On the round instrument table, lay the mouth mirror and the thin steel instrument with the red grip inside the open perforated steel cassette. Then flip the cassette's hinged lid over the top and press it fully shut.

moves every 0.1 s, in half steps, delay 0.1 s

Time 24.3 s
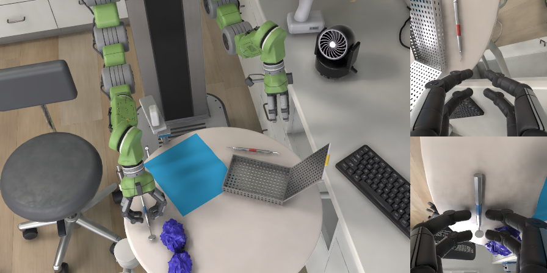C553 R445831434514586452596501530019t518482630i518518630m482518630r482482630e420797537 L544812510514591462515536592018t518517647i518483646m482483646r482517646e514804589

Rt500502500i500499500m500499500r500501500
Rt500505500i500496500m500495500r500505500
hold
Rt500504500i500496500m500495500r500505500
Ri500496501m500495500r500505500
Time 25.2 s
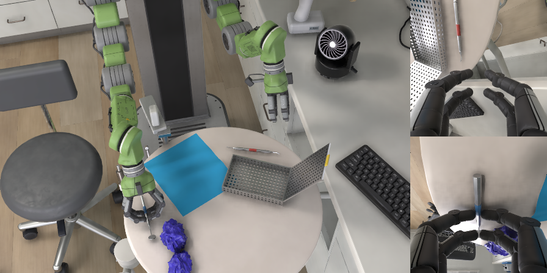C553 R445831434514586452596501529006t518489631i518511631m482508631r482492631e420797537 L544812510514591462515536592018t518517647i518483646m482483646r482517646e515804589

Rt500502499i500497498m500498498r500502498
Rt500504498i500494497m500495496r500505496
Rt500505497i500492496m500493495r500507495
Rt500504498
R500498503t500505498
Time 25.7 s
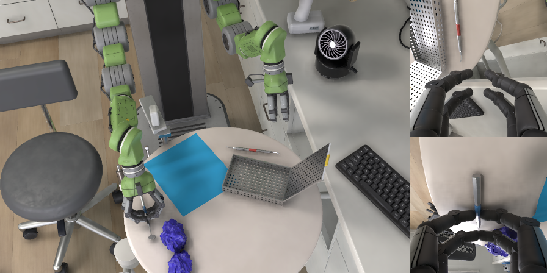C553 R445831434514587452596500529004t518489629i518510629m482506629r482494629e420797537 L544812510514591462515536592018t518517647i518483646m482483646r482517646e515804589

R498494501
R498484501t500504499i500494498m500495498r500505498
R498470501t500502500i500496499m500497499r500503499
R500452503t500501500i500497499m500498500r500502500
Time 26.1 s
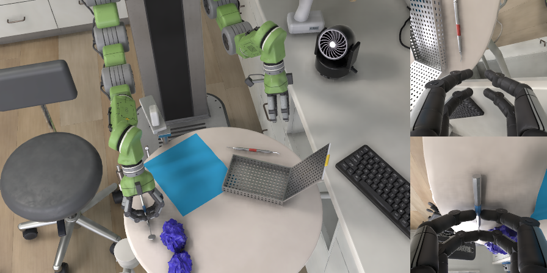C553 R445829434514587452596500529004t518490630i518510630m482506629r482494629e420796537 L544812510514591462515536592018t518517647i518483646m482483646r482517646e515804589

R504440505t500502499m500498499r500502499
R516430508500496500500
R531426511500492500500
R549426518500488503500
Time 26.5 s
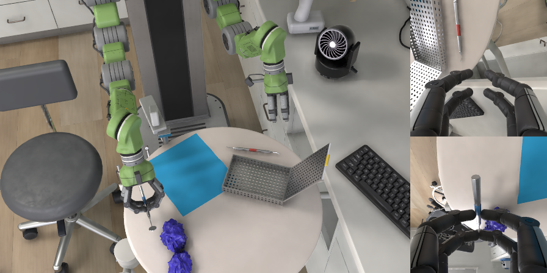C553 R447816435516586452595500531005t518489631i518510630m482506630r482494630e421791535 L544812510514591462515536592018t518517647i518483646m482483646r482517646e514804589

R564432524500484503500
R576442528500482503500
R582452528500480503500
R586466530498480504500
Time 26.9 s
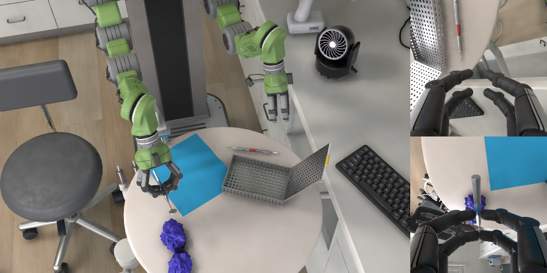C553 R462803439519586454590503542005t518489631i518510630m482506630r482494630e427783535 L544812510514591462515536592018t518517647i518483646m482483646r482517646e514804589

R591482531498478504500
R595494533498476504500
R594500534497476502500
R594506534497478502500
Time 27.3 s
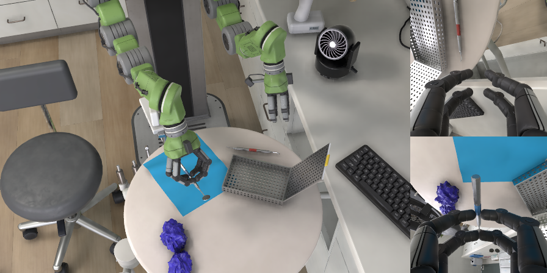C553 R482800446524587456582506557005t518489631i518510630m482506630r482494630e436779536 L544812510514591462515536592018t518517647i518483646m482483646r482517646e514804589

R594514534497478502500
R593520533497478502500i500496498
R590528532497478502500t500503498i500495498m500497498r500503498
R586534530497478500500i500494497m500496497r500504497
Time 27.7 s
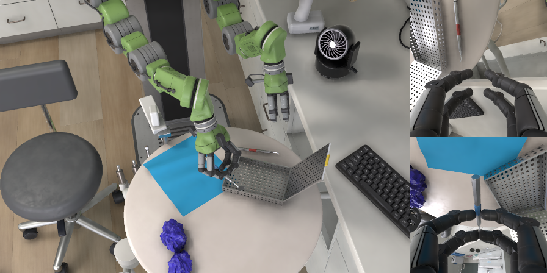C553 R503804452529587459571510569005t518489631i518510630m482506630r482494630e445778539 L544812510514591462515536592018t518517647i518483646m482483646r482517646e514804589

R580542530497480500500t500504497m500495497r500505497
R568548526496484501500t500505497i500493496m500494497r500506497
R554550522497486500500i500492496m500494497r500506497
R532542513497490500500
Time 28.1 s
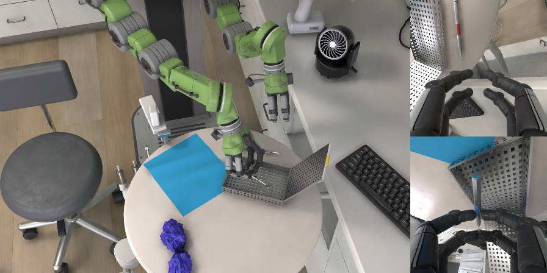C553 R521814458533586461561512578004t518490630i518510630m482506629r482494629e453779541 L544812510514591462515536592018t518517647i518483646m482483646r482517646e514804589

R513526508t500506497m500493496r500507496
R502514503t500505498i500493497m500494497r500506497
Rt500503499i500495498m500497499r500503499
R497498502t500502499i500496498
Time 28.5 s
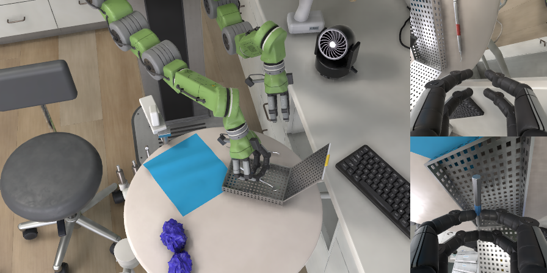C553 R524819459534586462558513580004t518490630i518510631m482506629r482494629e455781542 L544812510514591462515536592018t518517647i518483646m482483646r482517646e514804589

hold
Rm500497499r500503499
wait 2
R496496501
hold
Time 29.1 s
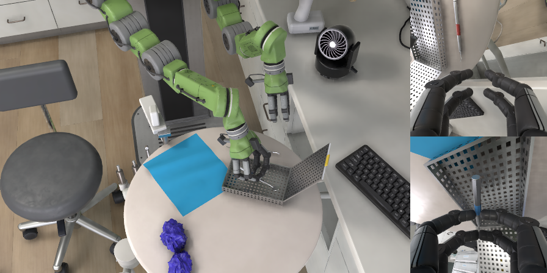C553 R524819459534586462558513580005t518489631i518510631m482506630r482494630e455781542 L544812510514591462515536592018t518517647i518483646m482483646r482517646e514804589

hold
hold
R496504505
R498512507500502500500
R498524507
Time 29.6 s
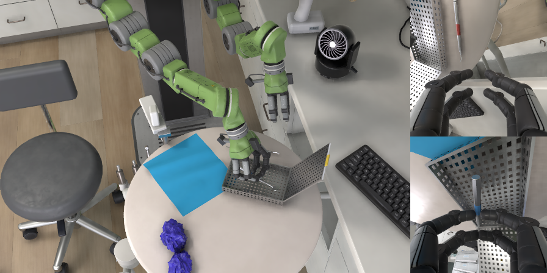C553 R524819459534586462558513580005t518489631i518510631m482506630r482494630e455781542 L544812510514591462515536592018t518517647i518483646m482483646r482517646e514804589

R499532506500502500500
R499536506
R498532504
R497522502
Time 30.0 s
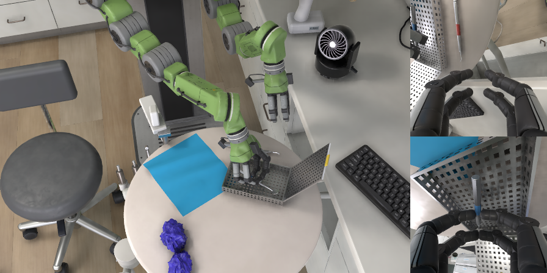C553 R524826460533586461559512579005t518489631i518510631m482506630r482494630e455784543 L544812510514591462515536592018t518517647i518483646m482483646r482517646e514804589

R497510502
hold
hold
hold
